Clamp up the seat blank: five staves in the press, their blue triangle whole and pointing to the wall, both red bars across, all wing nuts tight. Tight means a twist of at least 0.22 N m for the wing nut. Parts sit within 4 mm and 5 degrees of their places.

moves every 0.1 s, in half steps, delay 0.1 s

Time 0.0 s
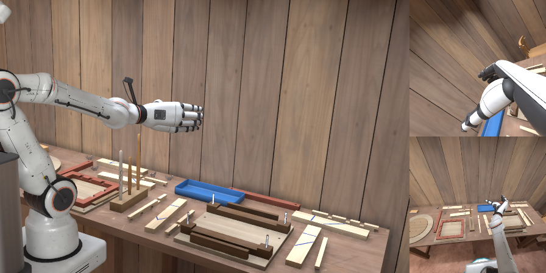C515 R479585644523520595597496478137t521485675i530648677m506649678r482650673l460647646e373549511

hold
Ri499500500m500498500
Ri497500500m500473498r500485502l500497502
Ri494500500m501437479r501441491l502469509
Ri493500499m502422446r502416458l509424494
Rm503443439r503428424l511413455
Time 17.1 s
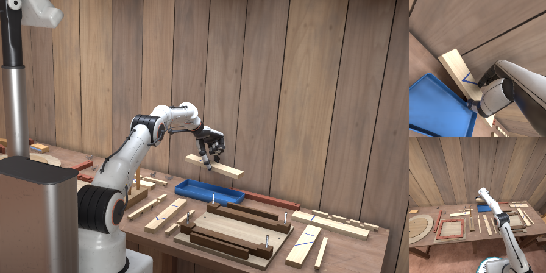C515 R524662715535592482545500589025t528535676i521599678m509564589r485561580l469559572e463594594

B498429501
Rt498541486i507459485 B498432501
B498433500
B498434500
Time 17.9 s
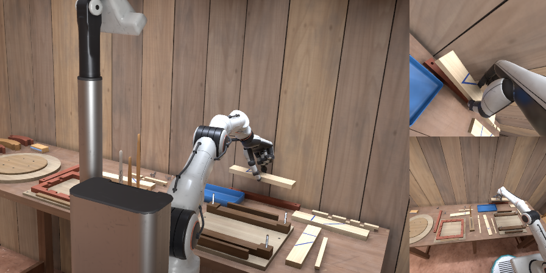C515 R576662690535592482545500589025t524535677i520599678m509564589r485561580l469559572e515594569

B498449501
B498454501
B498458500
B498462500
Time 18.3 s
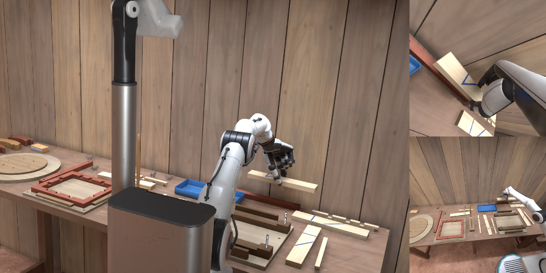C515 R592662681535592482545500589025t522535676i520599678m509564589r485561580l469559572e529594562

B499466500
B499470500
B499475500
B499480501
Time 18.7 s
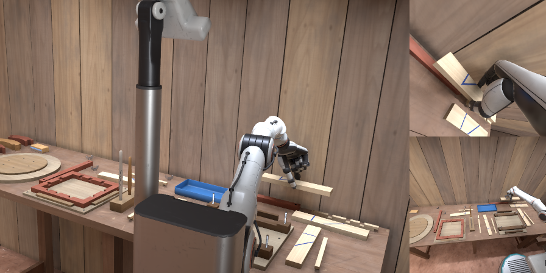C515 R605662675535592482545500589025t522535676i520599678m509564589r485561580l469559572e543594555

B500485501
Rt501541486i508458485 B500490500
B500495500
hold
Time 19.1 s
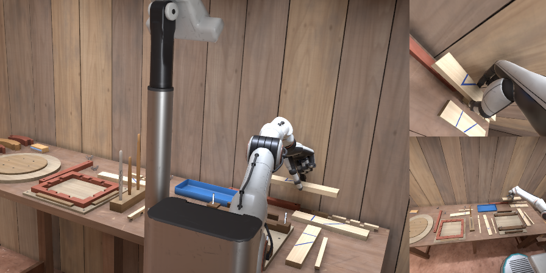C515 R610662673535592482545500589024t518536676i529599679m509564589r485561580l469559572e550594552

hold
Rt511539487
hold
Rt514539487
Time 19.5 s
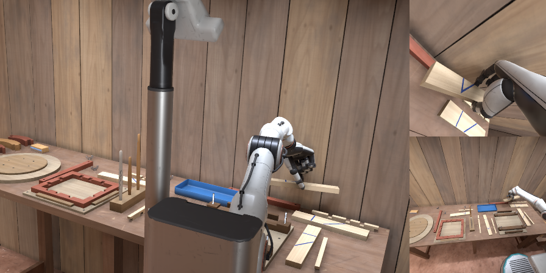C515 R610662673536592482545500589023t514537676i532598679m509564589r485561580l469559572e550594552

hold
Rt514540486i496458483
hold
Rt513541486i500458484
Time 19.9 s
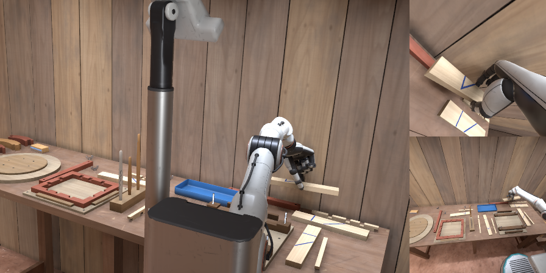C515 R610662673536592482545500589025t520535676i522599678m509564589r485561580l469559572e550594552

Rt505542486i507460486
R493496487500496500500
R482496471500488500500t500542486
R475496459502484501500
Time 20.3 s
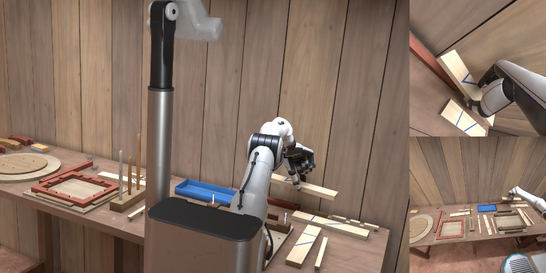C515 R608662670537592483541500591025t527535677i520598678m509564589r485561580l469559572e549587549

R469496451502480501500
R463498443502474501500t499542485
R457498436501468503500
R456498434501466503500
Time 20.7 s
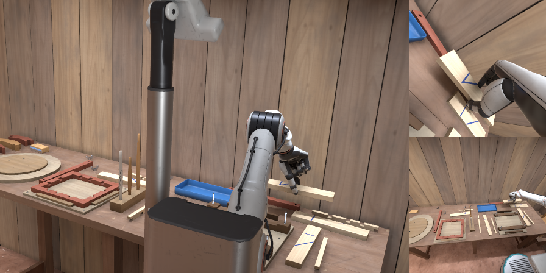C515 R600662659540592493522498598025t525535677i520599678m509564589r485561580l469559572e546568535

R457498436501466503500
R459500437499466504500
R465500443499468504500t499541486i507459485
R471498451499472504500
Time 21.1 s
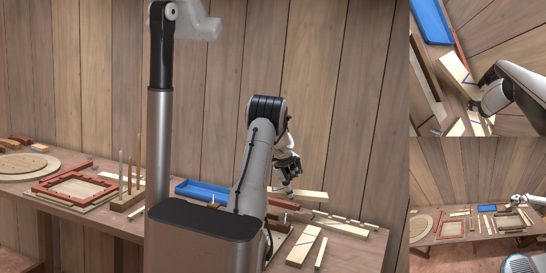C515 R592662648540592503499497600025t525535677i520599678m509564589r485561580l469559572e544559525

R476496461499478504500
R479496466499480504500
R478496468499480504500
R479496466499480504500
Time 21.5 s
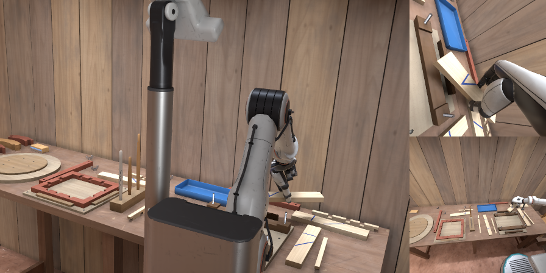C515 R586662640539592510481497598025t523535677i520599678m509564589r485561580l469559572e543553516

R480498464499478504500
R480498464499478502500
R476498463501476503500
R468498454501472504500
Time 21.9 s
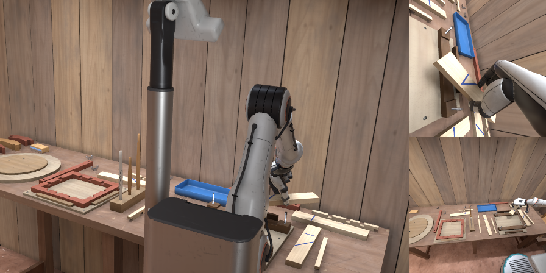C515 R581662631535592517463497593025t522535677i520599678m509564589r485561580l469559572e542549508

R466496448501468504500
R461494444501464503500t500541486
R458498441499462504500
R455504436499462504500
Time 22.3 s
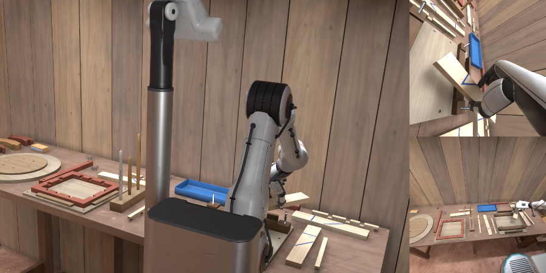C515 R573662621530592526443495582025t521535676i520599678m509564589r485561580l469559572e541547502

R458512434499464504500
R454522431499462504500
R462532442497468503500
R473548460497480503500
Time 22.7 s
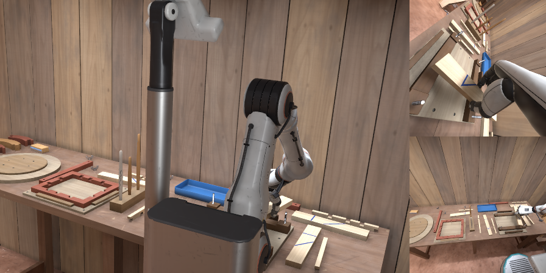C515 R563666607521592533423495563025t520535676i520599678m509564589r485561580l469559572e540545495

R485546481497490503500
R496524492
hold
hold
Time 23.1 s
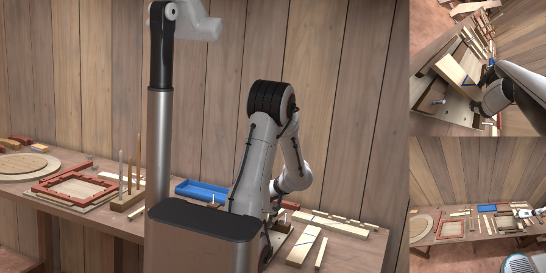C515 R560673603518593534419495558025t519535676i520599678m509564589r485561580l469559572e542546498

hold
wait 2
R498498499
hold
hold
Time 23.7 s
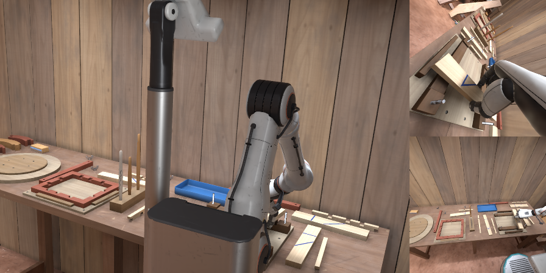C515 R560673603517593533419495558025t519535676i520599678m509564589r485561580l469559572e542546498

hold
R503502499498492499500
R504506499494484498500
R506510500492482498500
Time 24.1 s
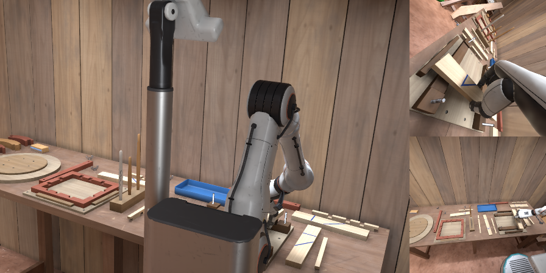C515 R560674603517593533416496554025t519535676i520599678m509564589r485561580l469559572e542546499

R504512499494484498500
R503516499496490499500
R500520500
R501514504
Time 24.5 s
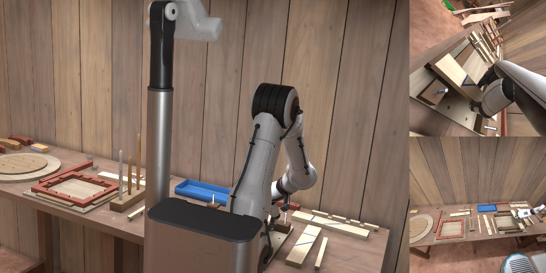C515 R561678604515594531411499546025t519535676i520599678m509564589r485561580l469559572e545548504

R504504508
R503502503505500497500
R501506498508500496500
R506504495
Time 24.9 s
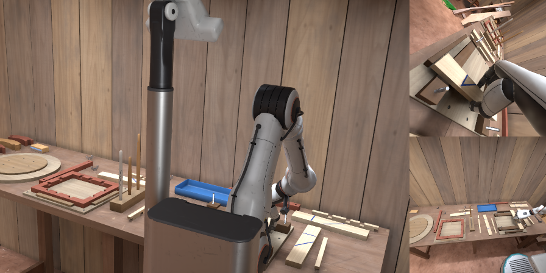C515 R561680605516593533411499546025t520535676i520599678m509564589r485561580l469559572e546549506

R511500493503500499500
R510498495
hold
R503498499
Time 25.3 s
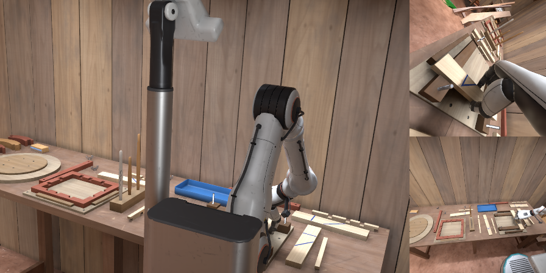C515 R562680604516593534411499546025t519535676i520599678m509564589r485561580l469559572e547549505

hold
Rt503531491i506468490
Rt501511498i502489498
Rt500499500i500501500
Rt499499500i499501500
Rt499498500i499501500
Rt500498500i500501500
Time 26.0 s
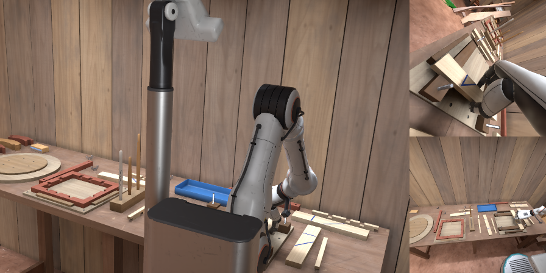C515 R562680604516593534411499546029t519533677i520602678m509564589r485561580l469559572e547549505

R501500498t500493500i500504500m500499502r500499502l500499502
Rt501491500i501509500m500499508r501496505
Rt502493500m500497511r500497509l501497507
Rt502497500i501503500m500498510r500499506l501499504
R501494498i500498500m500500508r500500504l501498508
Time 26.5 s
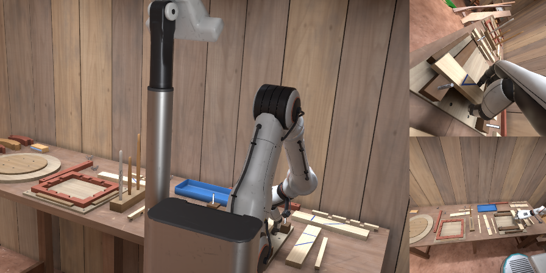C515 R563681604516593534411499546040t520525677i521610678m509562597r486557585l468558575e547549506

R499480497r500500503l501499506
R500462500m500501503
R507452504r500500503
R519452514500502500500r500500503l501500501
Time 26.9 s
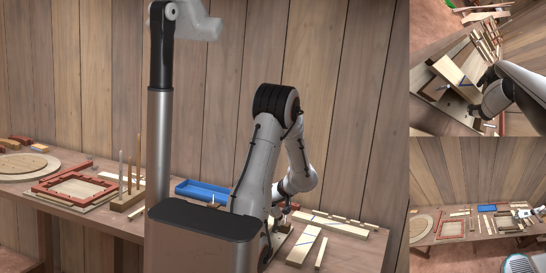C515 R562677604516593534411499546040t521524677i521608678m509562604r486557590l469556583e546548503

R537470530497514503500m500500501r500500503
R553488544496528505500
R557502547496536507500
R555504544496538505500
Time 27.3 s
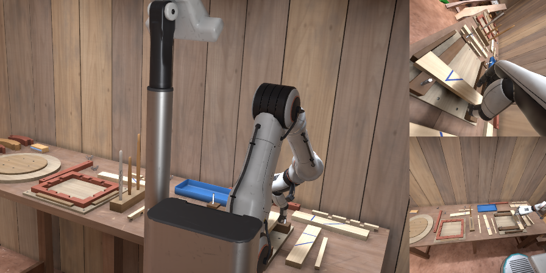C515 R570670610518594530416498555040t521524677i521608678m509562605r486557593l470555584e547549504

R551502543497538503500
R546500541497538503500
R546500540497538501500
R545500537500538500500
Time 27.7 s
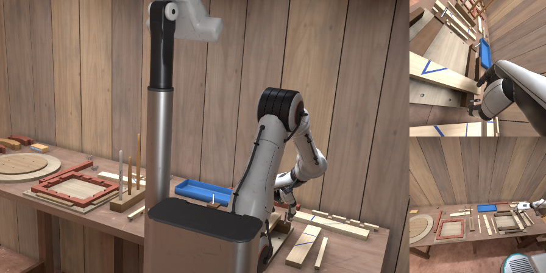C515 R581671620521596520436498577040t521524677i521608678m509562605r486557593l470556584e550552510

R545498537501540498500
R545498537499540497500
R544500539497538497500
R543502536499536496500
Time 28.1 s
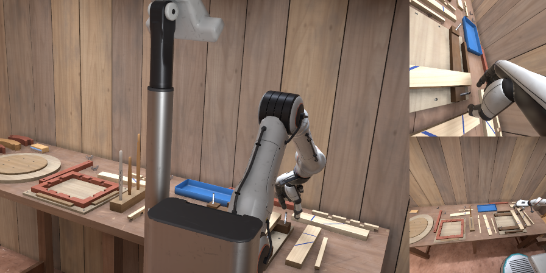C515 R592672628524596510461500592040t521524677i521608678m509562605r486557593l470555584e551555515

R542500532500534494500
R540498527500534494500
R538498525500532494500
R538502525500530494500
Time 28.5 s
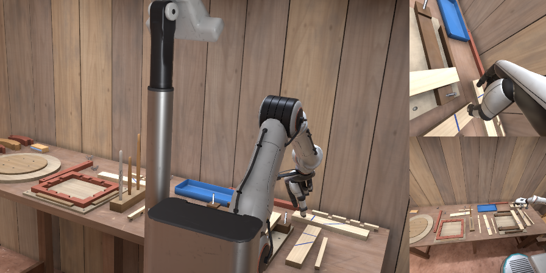C515 R602672635527596501487503599040t521524677i521608678m509562605r486557593l470556584e552559521

R541504523500528494500
R544504520500528492500
R549502517500532492500
R555502517501534490500
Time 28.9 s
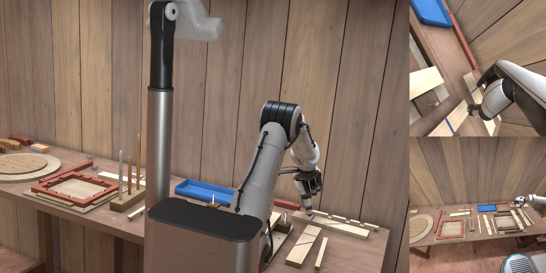C515 R611673640530595494510504599040t521524677i521608678m509562605r486557593l470556584e554563527

R564504516500536487500
R567506513500536487500
R568508509500536487500
R561520504502528488500
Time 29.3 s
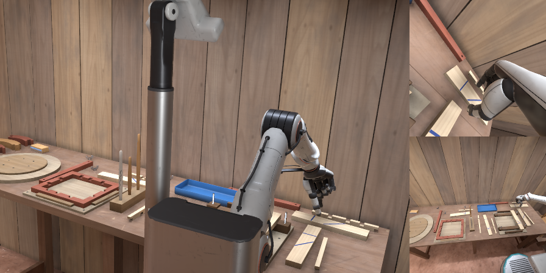C515 R624674644532594485536503593040t521524677i521608678m509562605r486557593l470556584e556571534

R547532502501516490500
R527526500
R511510499
hold
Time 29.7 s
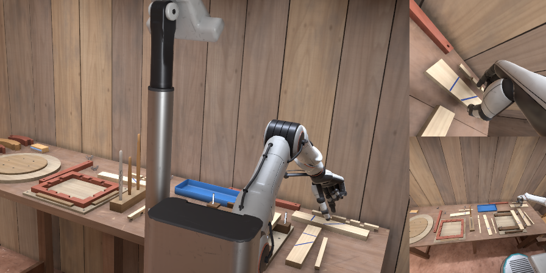C515 R635680645534592480550501587040t521524677i521608678m509562606r486557593l470556584e560579539

hold
R497518495i500501500
R497536495t500498500i500503500
R497546495
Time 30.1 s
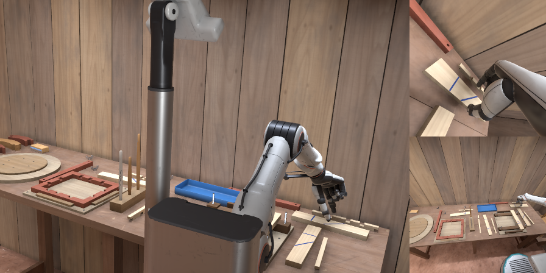C515 R635683644535592480549500587040t521524677i521609678m509562606r486557593l470556584e560580540

R499538497
R499532496
R501522498
R501512498
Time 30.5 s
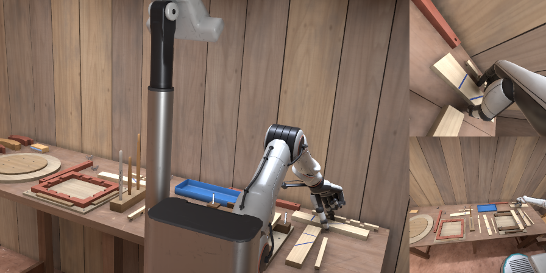C515 R635690644535592480549500587043t521523677i521611678m509562606r486557593l470556584e561583541

hold
hold
Rt501506500i501494500
hold
hold
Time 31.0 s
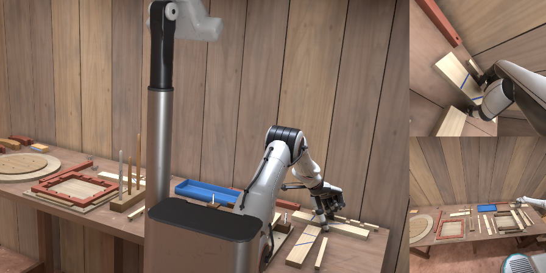C515 R635691644535592480549500587041t521523677i521609678m509562606r486557593l470556584e561583542

Rt501505500i500494500
Rt501505500
Ri500494500
Rt501505500i500499500
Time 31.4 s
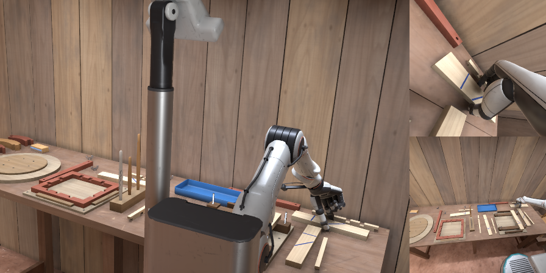C515 R635691644535592481549500587034t520528677i521605679m509562606r486557593l470556584e561583542

Rt501506499i501493499m500500499
Rt502518497i502481496m500500496r500500497l500500497
R501496496t503529493i504469492m500499495r500500496l501500496
R499484496t503533492i504467491m500500495r500500496
R499462496i504467491m500500495r500500496l501501496
R498438499m500500495r500500496
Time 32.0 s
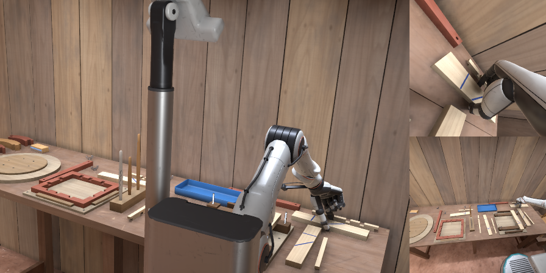C515 R635691644535592480549500587031t521530676i521603678m509561601r486557590l470556581e561583541

R497432501t503533491m500500496r500501496l501501497
R497438501m500500496r500501496l500501497
R498456499m500500496r500501496l500501497
R499478497
